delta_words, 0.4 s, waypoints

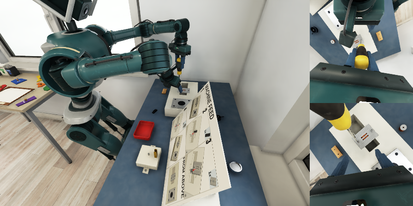R 90 474 740, 33 86 38, 75 0 -66, 80. L 122 347 785, 0 100 0, -58 0 81, 29. Base. Camera 577, -4 62 79, 100 7 0

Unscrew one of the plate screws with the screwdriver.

R down 1 L away 1 cw 56 close 29 B500500500
